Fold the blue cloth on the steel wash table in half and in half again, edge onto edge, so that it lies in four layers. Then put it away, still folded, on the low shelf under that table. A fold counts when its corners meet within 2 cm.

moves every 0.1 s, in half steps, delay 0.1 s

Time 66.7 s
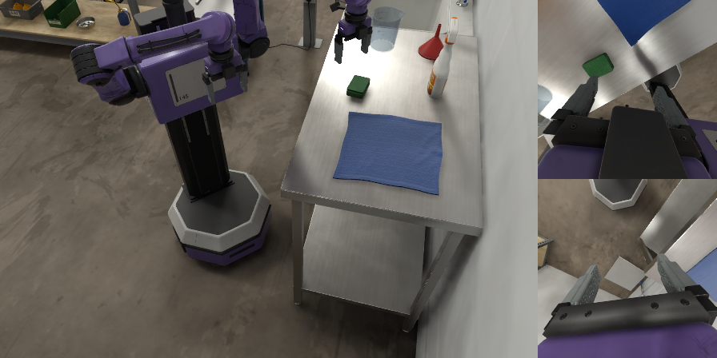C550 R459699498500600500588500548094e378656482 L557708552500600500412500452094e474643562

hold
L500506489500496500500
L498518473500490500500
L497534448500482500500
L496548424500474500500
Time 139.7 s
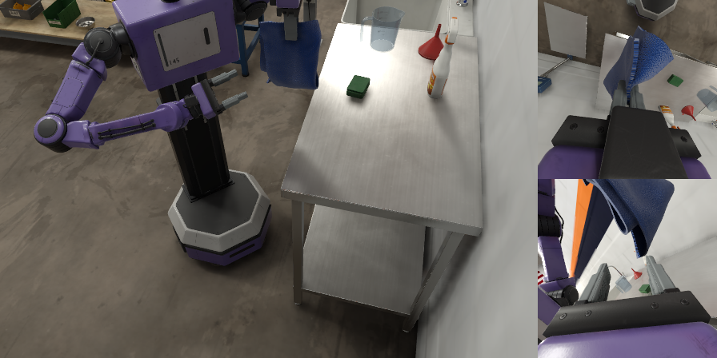C550 R471685494592476531539551424060e337703469 L505642481502600507521493597008e500614558

L468476500500524500500
L483486500500514500500
L494494500
hold
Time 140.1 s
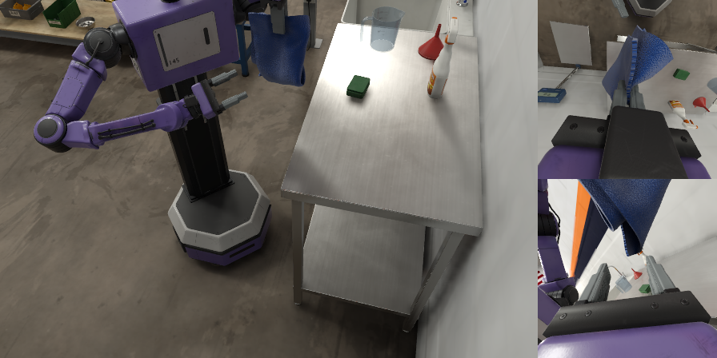C550 R471685494592476531539551424060e337703469 L499638481503600506535493593008e497613557

hold
hold
hold
hold
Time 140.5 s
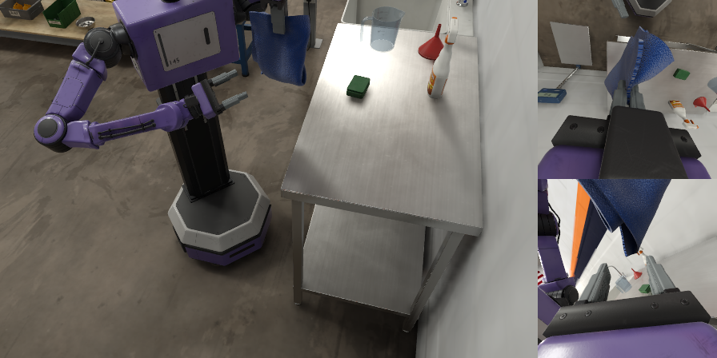C550 R471685494592476531539551424060e337703469 L499638481502600506535493593008e497613556

hold
L501500502500502500500
hold
hold
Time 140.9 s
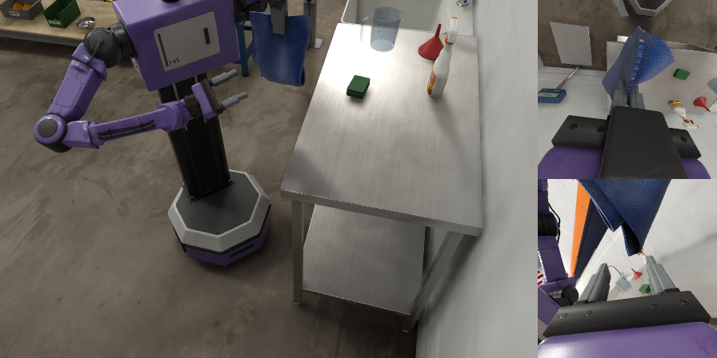C550 R471685494592476531539551424060e337703469 L499638481503600506535493593008e497613557

hold
hold
hold
hold
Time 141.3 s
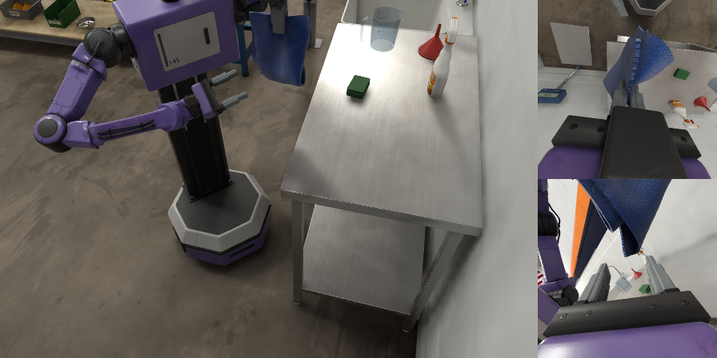C550 R471685494592476531539551424060e337703469 L499638481503600506535493593008e497613557

hold
hold
hold
hold
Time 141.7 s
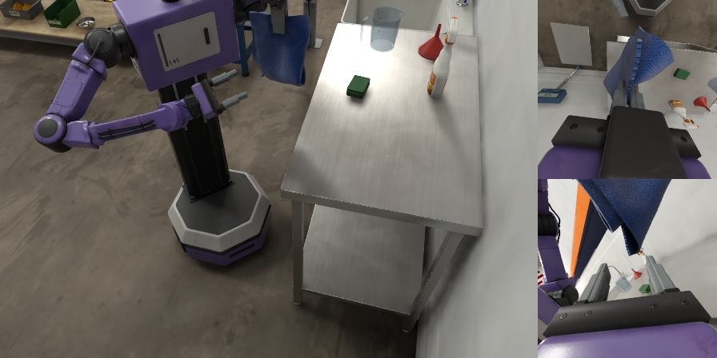C550 R471685494592476531539551424060e337703469 L499638481503600506535493593008e497613557

hold
hold
hold
hold
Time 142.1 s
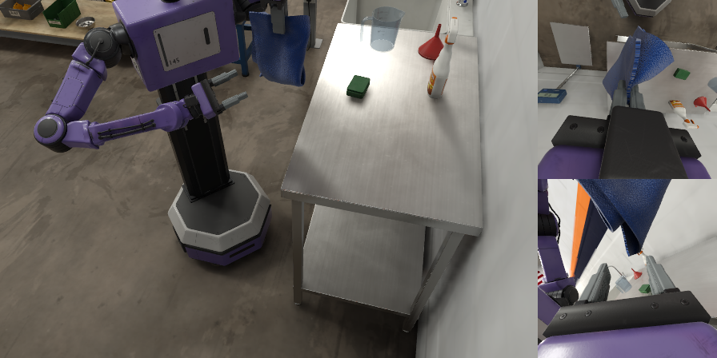C550 R471685494592476531539551424060e337703469 L499638481503600506535493593008e497613557

hold
hold
hold
hold
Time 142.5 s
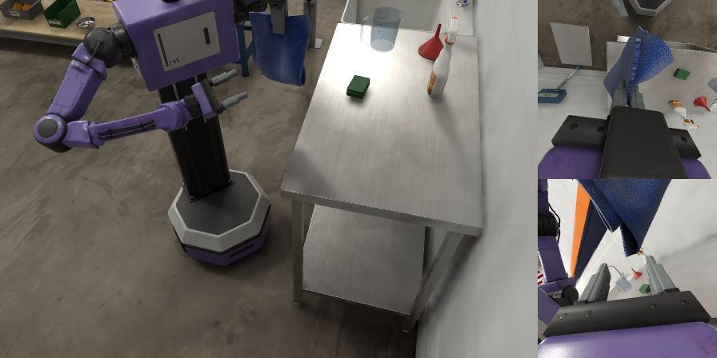C550 R471685494592476531539551424060e337703469 L499638481503600506535493593008e497613557

hold
hold
hold
hold
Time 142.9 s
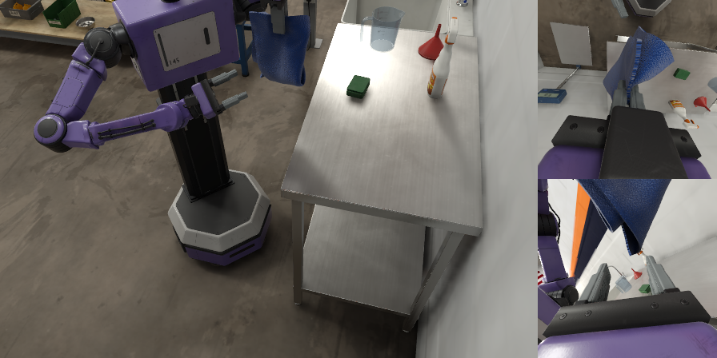C550 R471685494592476531539551424060e337703469 L499638481503600506535493593008e497613557

hold
hold
hold
hold
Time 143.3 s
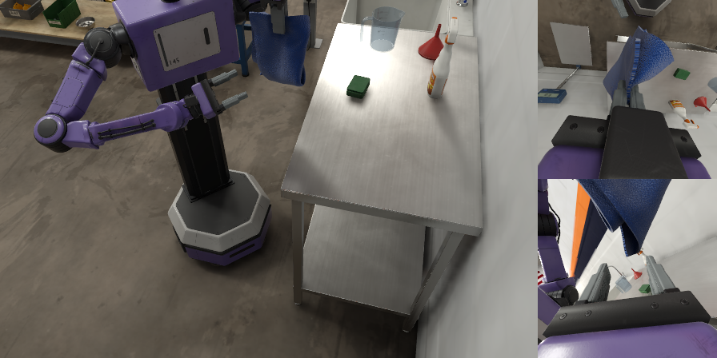C550 R471685494592476531539551424060e337703469 L499638481503600506535493593008e497613557

R506498504500500500470
R516496507
R528492511
R537492511
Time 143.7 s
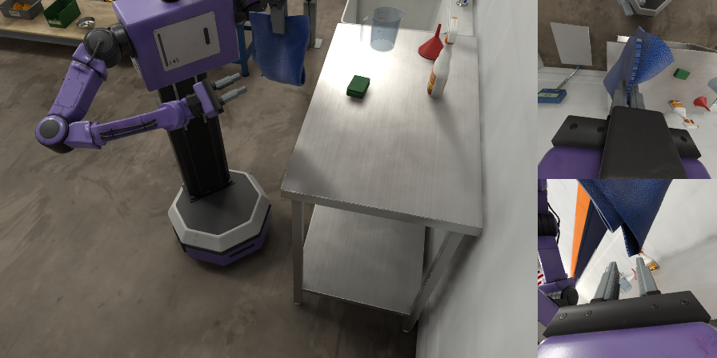C550 R472685495592475531539551424030e338704468 L499638481503600506535493593008e497613557

R543488516
R545488517
R548486518
R548488518
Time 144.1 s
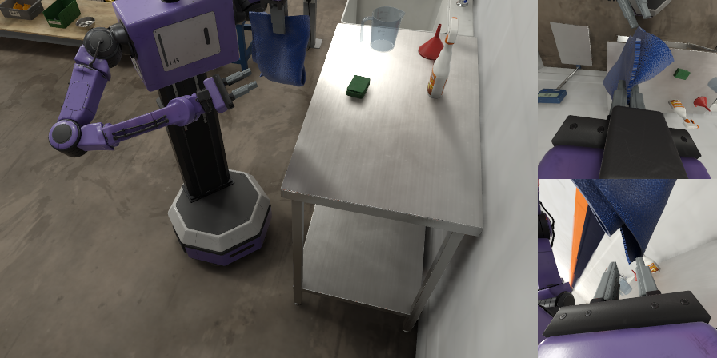C550 R480683497592475531539551424030e346707466 L499638481503600506535493593008e497613557

R544488515
R537490511500500500500
R522494506
hold
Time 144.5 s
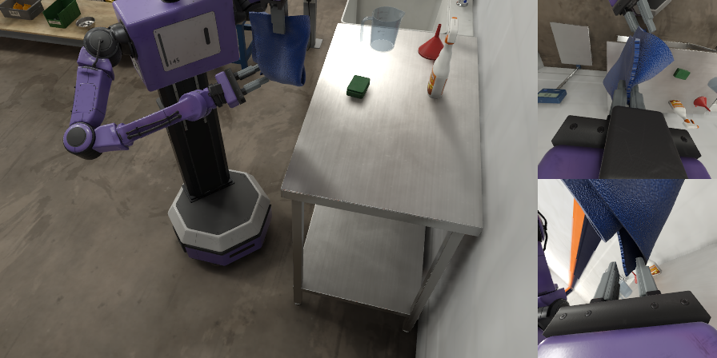C550 R488681500592476531539551424030e356709465 L499638481503600506535493593008e497613557

hold
hold
R500500500500500500485
hold
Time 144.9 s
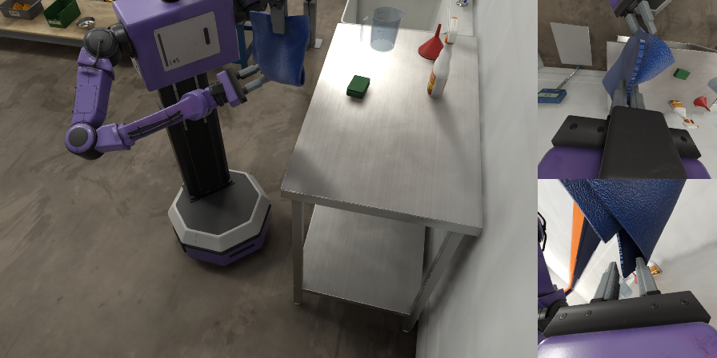C550 R489681500592475531539551424030e357709465 L499638481503600506535493593008e497613557

hold
hold
R498498501500500500485
hold
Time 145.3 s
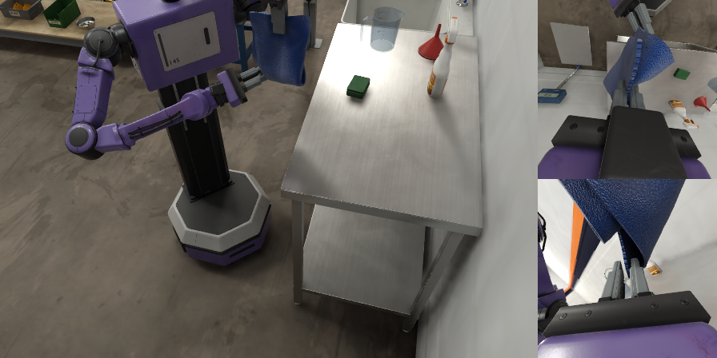C550 R489681500592476531539551424015e358709465 L499638481503600506535493593008e497613557

hold
hold
hold
hold
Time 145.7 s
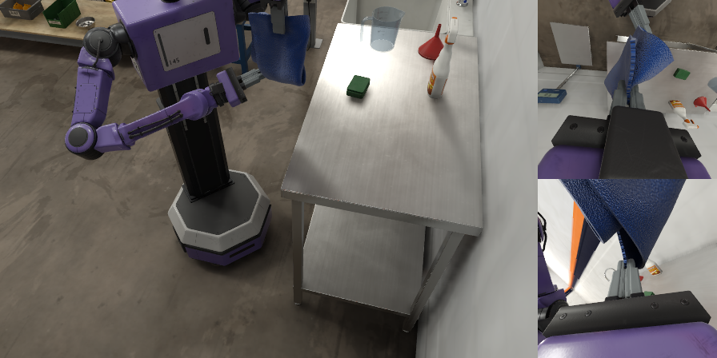C550 R489681500592475531539551424002e357709465 L499638481503600506535493593008e497613557

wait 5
R499496498491498506500 L510506505500498500500
R499490496483496511500 L523516510500494500500
R495484493471494518500 L536526516498488501500e539504528
R494480491464492523500 L547532522496486501500
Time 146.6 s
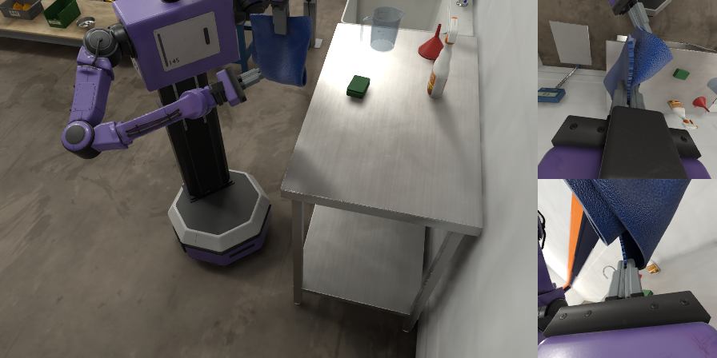C550 R488680500592479533539549422002e357704463 L501640482502600506534493594008e498613558

R495478487459492527500 L554536524496484501500
R494478485457492528500e494284496 L558538527496484501500
R491476482455492528500e496288523 L556540528496482501500
R489476483456492530500e502298549 L558540527496482500500
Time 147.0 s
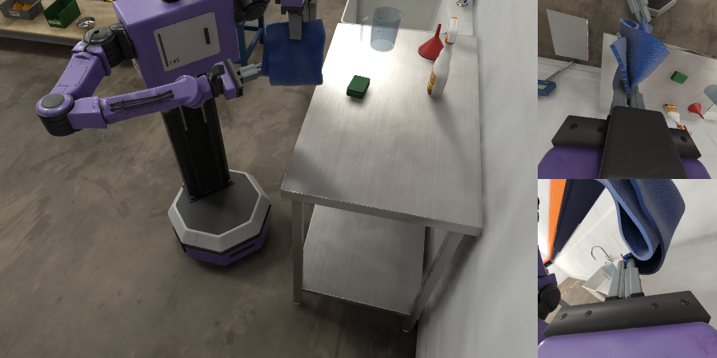C550 R488677498592502540537535414002e355670457 L510646486501600504524496597008e507614564

R490474480454492531500e510312569 L558540527497482499500
R490474480454492531500 L558540527496482500500
R490474480455492528500 L555538526496482501500
R491476482457492528500 L553536525496484501500
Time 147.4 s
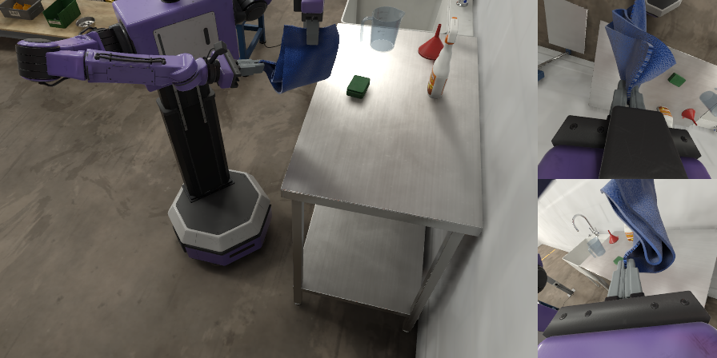C550 R485672494586529541537517409002e356637467 L521654491501600502513498599008e514616572

R492480484464492523500 L542528520498486501500
R492484486472494517500 L531522514497488499540
R493484488482498515500 L517508506499492498540
R492478486488498518500 L507498502500494500540
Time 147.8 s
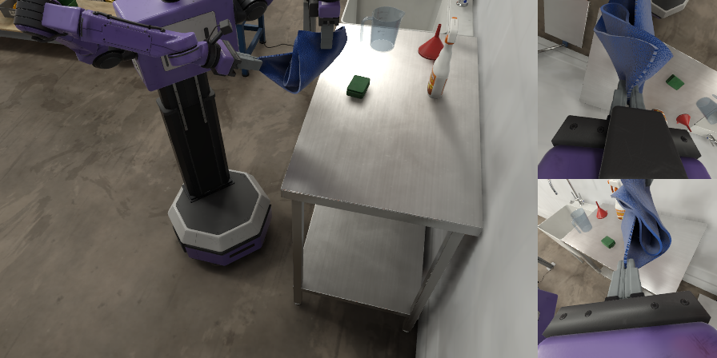C550 R484669491579551535540502408002e360620481 L529660495500600500504500600014e519619577

R495468481486500525500 L505492502500486500527
R495460476485500532500 L509494507500470500519
R495454476482500537500 L521498515500448500500
R494450474483500539500 L530498521500428500503
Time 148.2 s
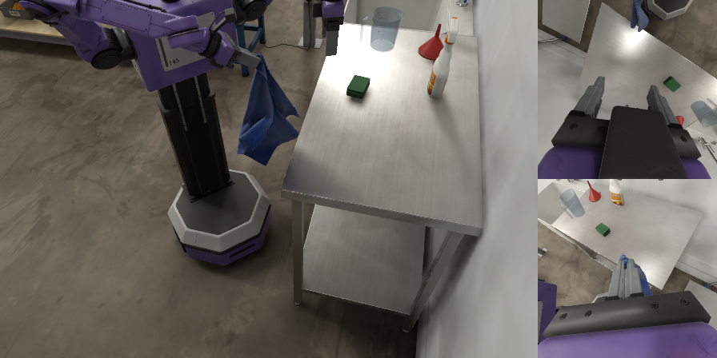C550 R483663487570565531541500409002e364612490 L531659495500600500494500600073e519618577

R492450473483500539500 L534498521500414500500
R490450469483500539500 L536496520500406500500
R490450469482500537500 L536496520500404500500e478484509
R491452471482500535500 L537498522502404499505e479486506
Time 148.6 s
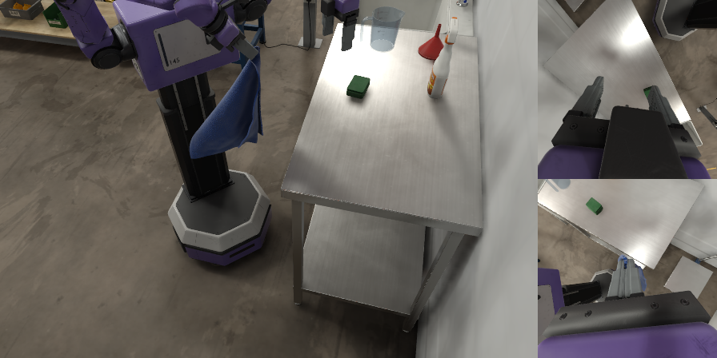C550 R481654483551583523540500409002e374608500 L537659499500600500446500584076e515615579

R493460477486500529500 L535502523500404500500
R495470483490500523500 L533506524500402500500
R496484489492500514500 L530512523500402500500
L525516520503404501504
